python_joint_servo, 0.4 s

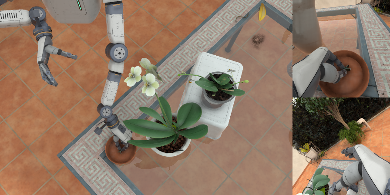R joints 111 34 -103 143 -155 83 8, 422 29 462, 52 81 -27, 82 -56 -10, 96, tips 15 -12 123, 21 106 124, 4 106 125, -13 107 122, -28 104 102. L joints 49 7 -65 26 -1 -47 133, 624 202 24, 46 -16 -88, -36 -93 -2, 0, tips 17 -40 123, 16 -56 125, 7 -44 67, -10 -42 60, -22 -41 54. Torso joints 630. Camera 874 323 1379, -35 0 -94, 0 100 0
right.servo_j([1.932, 0.602, -1.789, 2.497, -2.708, 1.452, 0.133])
right.gripper.move(0.096)
right.move_thumb(0.015, -0.012, 0.123)
right.move_index(0.021, 0.106, 0.124)
right.move_middle(0.004, 0.106, 0.125)
right.move_ring(-0.013, 0.107, 0.122)
right.move_little(-0.028, 0.104, 0.102)
left.servo_j([0.856, 0.116, -1.135, 0.453, -0.020, -0.822, 2.313])
left.gripper.move(0.000)
left.move_thumb(0.017, -0.040, 0.123)
left.move_index(0.016, -0.056, 0.125)
left.move_middle(0.007, -0.044, 0.067)
left.move_ring(-0.010, -0.042, 0.060)
left.move_little(-0.022, -0.041, 0.054)
torso.move(0.630)

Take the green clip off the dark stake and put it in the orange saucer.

left.servo_j([0.862, 0.094, -1.136, 0.403, -0.025, -0.794, 2.318])
left.move_thumb(0.017, -0.039, 0.123)
left.move_index(0.016, -0.058, 0.125)
left.move_ring(-0.010, -0.042, 0.059)
left.move_little(-0.021, -0.041, 0.054)
